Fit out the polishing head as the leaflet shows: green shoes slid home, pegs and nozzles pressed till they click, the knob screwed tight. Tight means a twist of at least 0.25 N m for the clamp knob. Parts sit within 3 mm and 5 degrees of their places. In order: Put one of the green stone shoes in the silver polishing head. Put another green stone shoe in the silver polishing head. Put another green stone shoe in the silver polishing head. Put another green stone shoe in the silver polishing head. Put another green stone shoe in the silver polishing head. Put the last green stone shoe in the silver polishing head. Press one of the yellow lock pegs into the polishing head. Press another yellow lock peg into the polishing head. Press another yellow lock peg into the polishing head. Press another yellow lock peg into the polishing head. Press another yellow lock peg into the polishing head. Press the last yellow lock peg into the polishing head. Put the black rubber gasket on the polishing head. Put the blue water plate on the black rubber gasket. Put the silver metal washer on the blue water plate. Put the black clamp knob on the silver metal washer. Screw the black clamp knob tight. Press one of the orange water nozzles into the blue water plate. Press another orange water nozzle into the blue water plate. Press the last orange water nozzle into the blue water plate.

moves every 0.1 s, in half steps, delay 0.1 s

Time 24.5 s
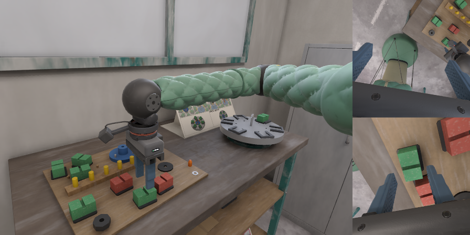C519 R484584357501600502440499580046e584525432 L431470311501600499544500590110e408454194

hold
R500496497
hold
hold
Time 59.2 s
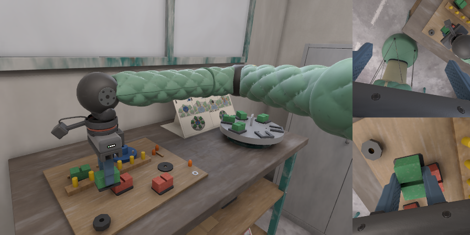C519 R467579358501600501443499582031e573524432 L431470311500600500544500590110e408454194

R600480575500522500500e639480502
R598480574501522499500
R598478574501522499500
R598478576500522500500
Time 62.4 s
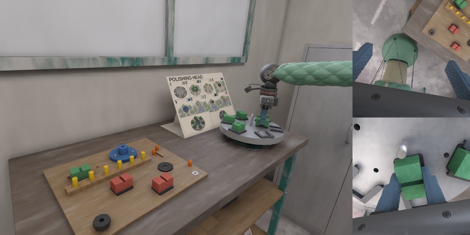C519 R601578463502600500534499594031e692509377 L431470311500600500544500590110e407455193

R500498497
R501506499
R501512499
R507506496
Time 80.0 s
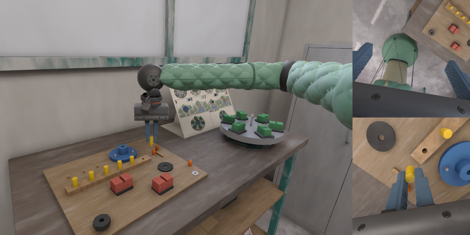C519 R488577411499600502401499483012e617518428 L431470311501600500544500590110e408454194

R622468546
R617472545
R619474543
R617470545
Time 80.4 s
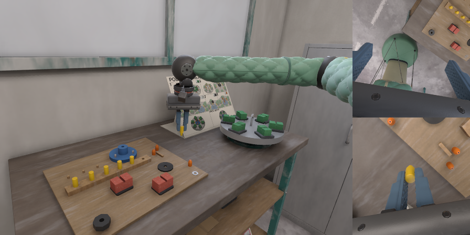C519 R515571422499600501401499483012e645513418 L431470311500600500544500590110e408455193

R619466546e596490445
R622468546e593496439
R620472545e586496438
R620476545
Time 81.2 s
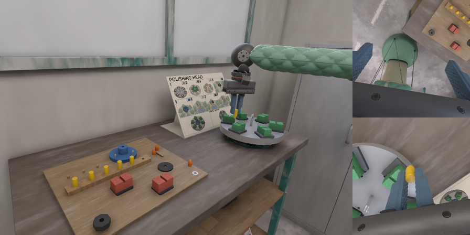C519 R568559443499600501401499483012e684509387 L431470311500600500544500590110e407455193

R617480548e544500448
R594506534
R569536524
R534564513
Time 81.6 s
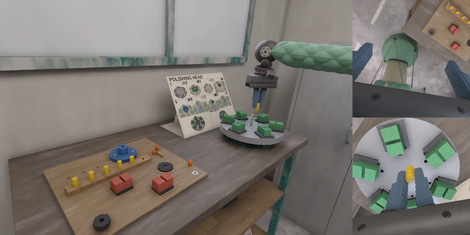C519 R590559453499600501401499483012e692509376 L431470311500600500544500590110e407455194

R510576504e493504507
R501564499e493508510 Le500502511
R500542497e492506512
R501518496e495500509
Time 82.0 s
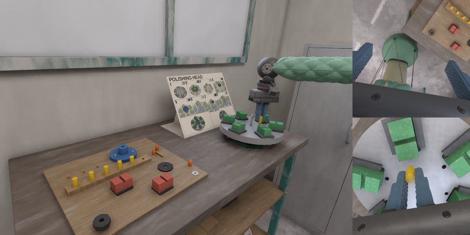C519 R593574454499600501401499483012e693509376 L430470311501600499544500590110e407454194

R503506494
hold
hold
hold
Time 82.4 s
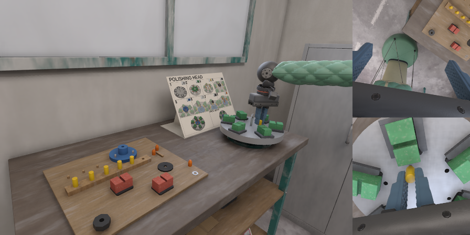C519 R593576454499600501401499483012e693510376 L431470311500600500544500590110e407455194

hold
hold
R500496497
hold
hold
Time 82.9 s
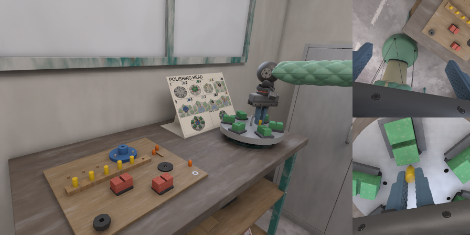C519 R593576454499600501401499483012e693510376 L431470311500600500544500590110e407455194

hold
R501500493
R501506487
R501510490
R501510496
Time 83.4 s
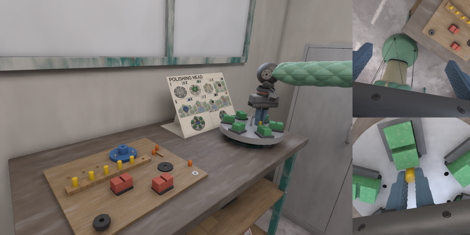C519 R593578453499600501401499483012e693510376 L431470311501600500544500590110e407455194

R501510496
R501510496
R501504499
R501500499
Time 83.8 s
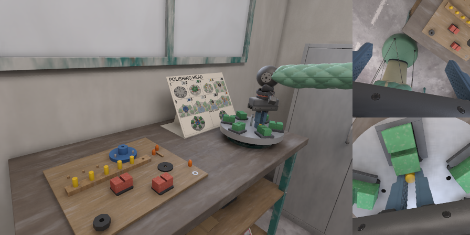C519 R593580453499600501401499483012e693509376 L431470311501600500544500590110e407455194

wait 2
R501504499
R501510499
R500512497
R500514497
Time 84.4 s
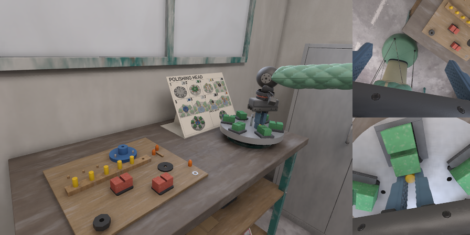C519 R593581453499600501401499483012e693509376 L431470311501600500544500590110e407454194

R500514497
hold
hold
R500500497500500500514
R500496497
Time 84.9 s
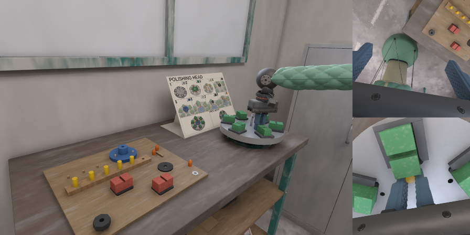C519 R593582453499600501401500483012e693509376 L431470311501600500544500590110e407455194

R500494497
R500492497
R501476496e496504504
R501458496e496506504 Le500504511
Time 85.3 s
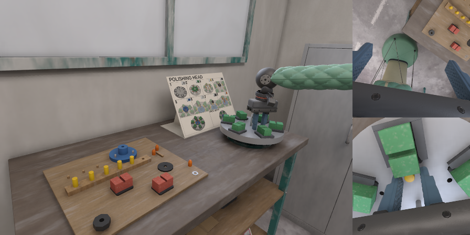C519 R593580453499600501401500483026e693509376 L431470311501600500544500590110e408455194

R497432494e499506504
R488414492e492494512
R458434480500502500500e477496530
R423460468500504500505e460500551
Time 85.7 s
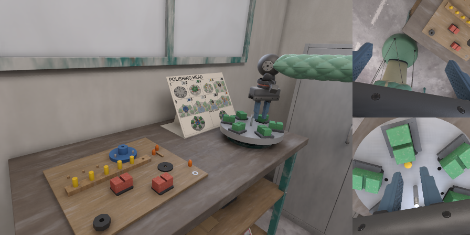C519 R588566451499600502401499484026e692509377 L431470311500600500544500590110e407455193

R395488456500508500500e451508564
R383502450500514500500e438506574
R378504443500516500497e427504580
R385506441500516500500e426506576
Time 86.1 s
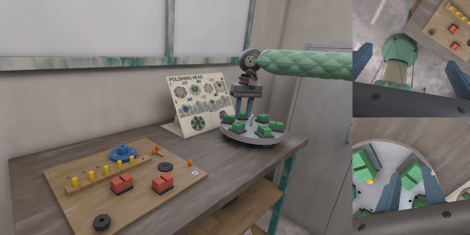C519 R564566441500600502400500493031e680510391 L430470311501600499544500590110e407454194

R384508442500516500500e417508579
R384512445500516500500e409508579
R385512447500516503500e404508575
R388512447499516501500e399514572
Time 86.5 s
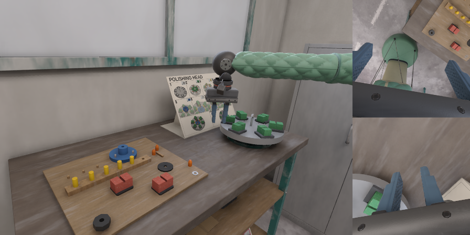C519 R538569429500600502400500506028e662512407 L430470311501600499544500590110e407455194

R384508448500516500500
R384508448500514500500
R381510445500516503500
R381512445501516501500
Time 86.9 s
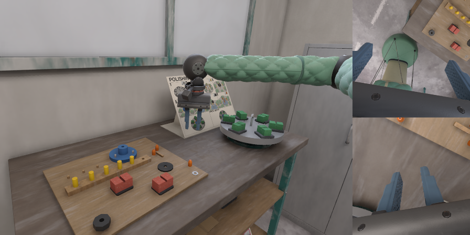C519 R512571418500600502402500518028e638515421 L430470311501600499544500590110e407454194

R380512444500516500500
R384512445500516500500
R385510447500514503500e362516532
R387512448500514503500e366514525
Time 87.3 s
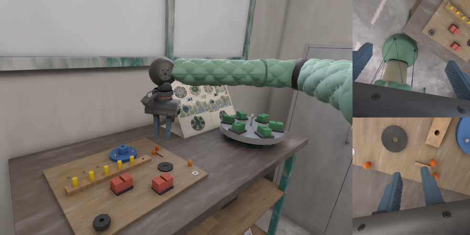C519 R485575406500600502404500529028e609518430 L430470311501600499544500590110e408454194

R404524456500510500500
R425538462500506500500
R457540476
R484534488
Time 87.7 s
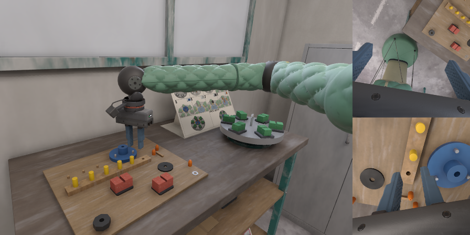C519 R469583398501600502406500535028e590522432 L430470311501600500544500590110e408454194

R498518493
hold
hold
hold
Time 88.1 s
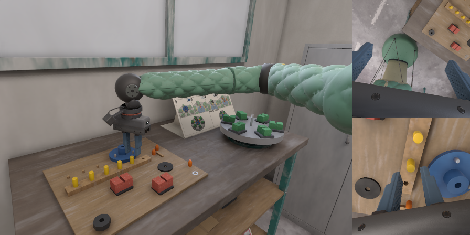C519 R468585398500600501406500535028e589523432 L431470311500600500544500590110e408454194

R499510499
R499524499
R500530497
R500526497500500500478
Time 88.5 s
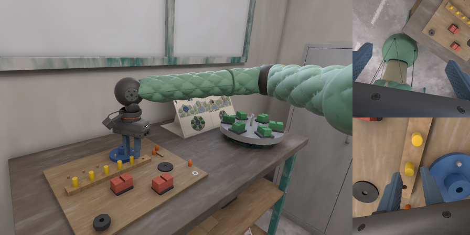C519 R468590398500600501406500535028e588525432 L430470311501600500544500590110e408454194

R501514499
hold
hold
R501494496
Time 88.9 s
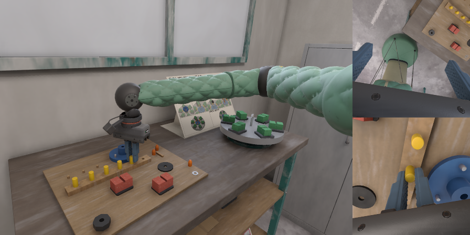C519 R468593398500600501406500535012e588525432 L431470311500600500544500590110e408454194

R501478496
R506460500
R524438509e521478501
R549426521501504501500
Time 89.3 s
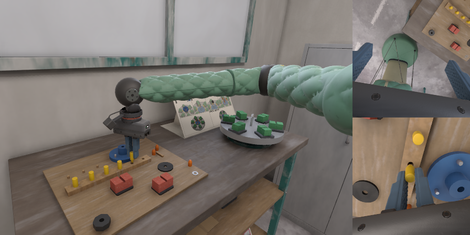C519 R470585399500600502406500535012e591522432 L430470311501600499544500590110e408454194

R579438536500510500500
R603454551500512500500
R615464559500514500500
R616468560500516500500
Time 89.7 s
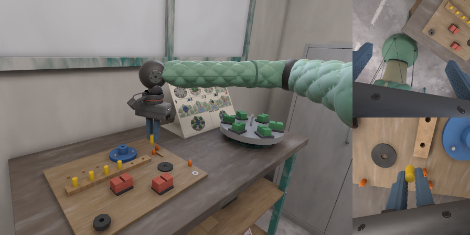C519 R491574410499600502410499543012e616518429 L431470311500600500544500590110e408454194

R612470559500518497500
R612470559500518497500
R611472558500516500500
R612474559500516500500e598490455
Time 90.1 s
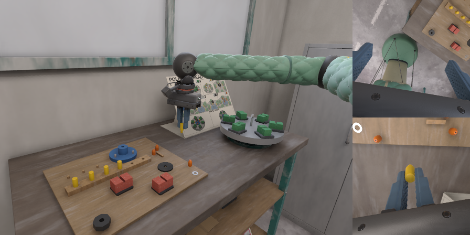C519 R516569423500600501416499554012e642514419 L430470311501600500544500590110e407454193

R611472561501518499500e588496454
R615472562501518499500
R613470560500516500500
R612468559500516500500
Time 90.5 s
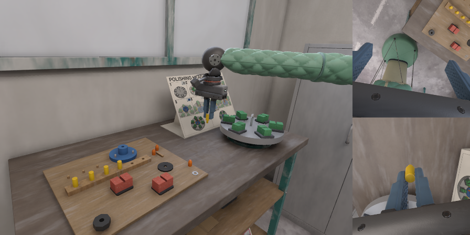C519 R541563437500600501424499565012e663512406 L431470311500600500544500590110e407454193

R615468559501518499500e565500449
R612472556501518499500
R611474561500516500500
R604482559500512500500
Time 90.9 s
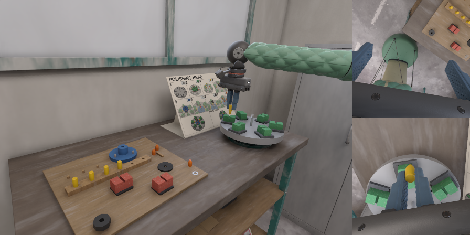C519 R566557451500600501433499574012e678511393 L431470311501600500544500590110e407455194

R583510543501508499500e525500474
R560538527e518504481
R533562512501502499500e507502493
R513578504e496500504
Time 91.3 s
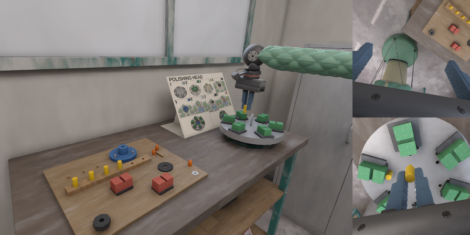C519 R580565458501600501436500577012e684511387 L431470311501600500544500590110e407455194

R501566499
R500544497
R500518497
R501502496
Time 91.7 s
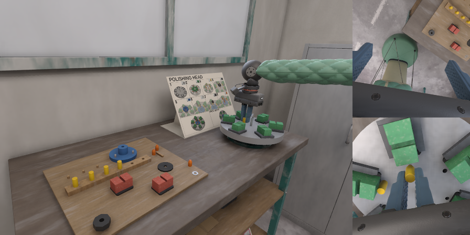C519 R580576458501600502436500577012e684510387 L430470311501600499544500590110e407455194

hold
hold
R497500494
R496504493
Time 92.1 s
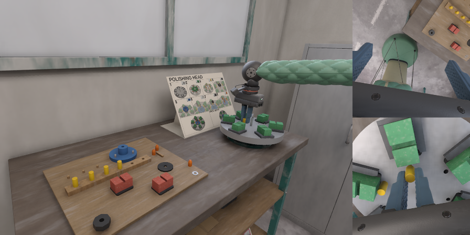C519 R580577458501600502436500577012e684510387 L431470311500600500544500590110e407455194

R496506496
R500508497
R501508499
R503508497
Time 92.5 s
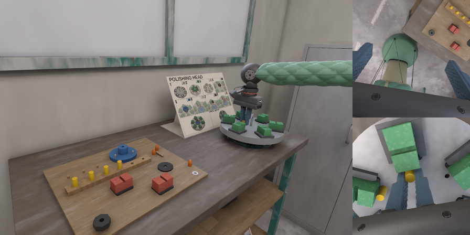C519 R579579458501600502436500577012e683510388 L431470311501600499544500590110e407455194

hold
hold
hold
R500504497
R499512499
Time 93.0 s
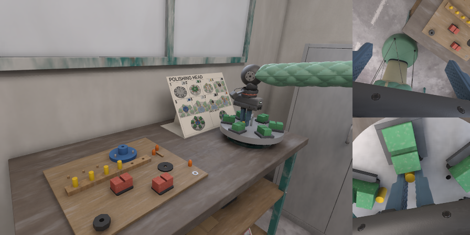C519 R579580458501600502436500577012e683510388 L431470311501600500544500590110e407455194

R499514499
R500516497
hold
hold
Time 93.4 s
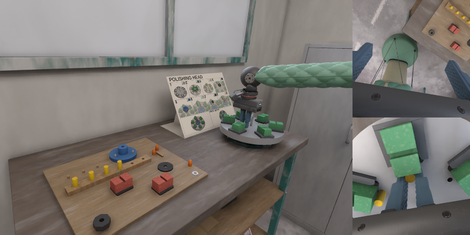C519 R579582458501600502436499577012e683510388 L431470311501600500544500590110e407455194

R501502499500500500515e492508509
R501498499500500500513e492508509
R500496497
R500494497
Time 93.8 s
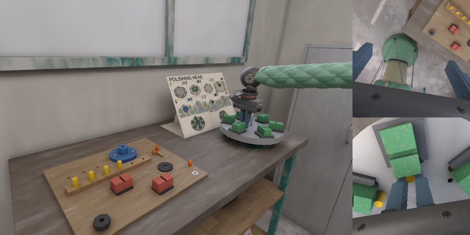C519 R579582458501600501436500577024e683511388 L430470311501600499544500590110e408455194

R501478496
R500456494
R494428492e492500509
R487412488e488504513
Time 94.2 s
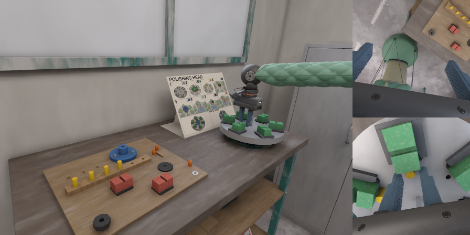C519 R579576457501600502436500577025e684510387 L431470311500600500544500590110e407455193

R460432476500502500500e479506525
R429466458500504500506e462504541
R406492445500508500500e448500552
R395508434500514500500e439506558
